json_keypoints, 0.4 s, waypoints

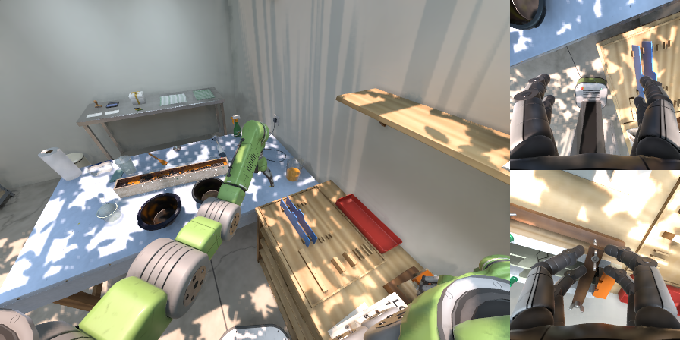R 198 -598 153, 0 0 -100, 76 64 0, 27, tips 19 -22 146, 18 22 146, -18 22 146, -18 -22 147. L 635 -38 286, 0 0 -100, 0 -100 0, 126, tips 18 74 147, 18 -74 147, -18 -74 147, -18 74 147. Base. Camera 117 -8 849, 73 -4 -68, -6 -100 0
{"right": {"points": [197.9, -598.1, 273.1, 179.7, -612.9, 153.1, 216.0, -582.4, 153.2], "thumb": [18.6, -21.9, 146.1], "index": [18.4, 21.5, 146.4], "middle": [-18.4, 21.8, 146.2], "ring": [-18.4, -21.9, 146.5]}, "left": {"points": [635.3, -37.9, 406.5, 635.0, -110.7, 286.4, 635.0, 35.4, 286.6], "thumb": [18.4, 74.0, 146.6], "index": [18.4, -74.1, 146.5], "middle": [-18.4, -74.1, 146.5], "ring": [-18.4, 74.1, 146.5]}, "base": [0.0, 0.0, 0.000]}

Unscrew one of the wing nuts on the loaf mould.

{"right": {"points": [197.8, -598.1, 273.1, 183.8, -609.4, 153.1, 211.7, -585.7, 153.1], "thumb": [18.6, -15.8, 145.6], "index": [18.4, 13.9, 145.5], "middle": [-18.4, 14.4, 145.3], "ring": [-18.4, -14.3, 145.6]}, "left": {"points": [634.8, -37.6, 406.8, 634.7, -110.6, 286.8, 634.7, 35.5, 286.9]}}
